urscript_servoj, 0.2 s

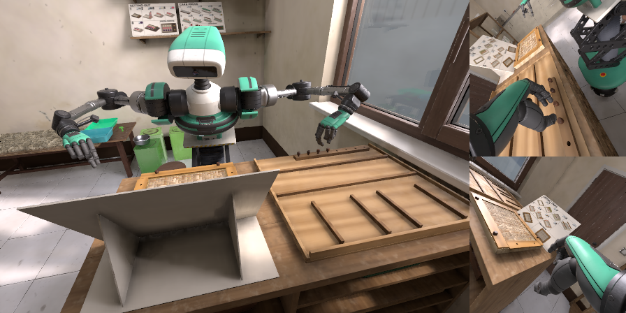R joints 106 122 -86 121 149 -50 -67, 425 -382 112, 35 33 -88, 64 60 48, 50, tips 15 2 124, 15 91 125, 6 44 74, -9 40 66, -21 40 59. L joints 112 114 -84 100 128 -97 -84, 327 501 77, 0 -1 -100, -24 97 -1, 24, tips 15 -27 124, 23 -66 126, 6 -66 125, -10 -40 66, -21 -39 59. Torso joints 105. Base. Camera 1098 70 476, -87 5 -49, 8 100 -4
servoj([1.8514, 2.1277, -1.5029, 2.1064, 2.6023, -0.8679, -1.1652]) # right
rq_move(121) # right
set_thumb([0.015, 0.002, 0.124]) # right
set_index([0.015, 0.091, 0.125]) # right
set_middle([0.006, 0.044, 0.074]) # right
set_ring([-0.009, 0.040, 0.066]) # right
set_little([-0.021, 0.040, 0.059]) # right
servoj([1.9590, 1.9933, -1.4640, 1.7479, 2.2367, -1.7009, -1.4738]) # left
rq_move(192) # left
set_thumb([0.015, -0.027, 0.124]) # left
set_index([0.023, -0.066, 0.126]) # left
set_middle([0.006, -0.066, 0.125]) # left
set_ring([-0.010, -0.040, 0.066]) # left
set_little([-0.021, -0.039, 0.059]) # left
set_torso([0.105])
set_base([0.000, 0.000, 0.0000])

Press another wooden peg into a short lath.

rq_move(122) # right
set_middle([0.006, 0.044, 0.075]) # right
servoj([1.9460, 2.0027, -1.4802, 1.6949, 2.2224, -1.7071, -1.5382]) # left
set_thumb([0.015, -0.027, 0.125]) # left
set_ring([-0.010, -0.040, 0.065]) # left
set_base([0.000, 0.000, -0.0001])
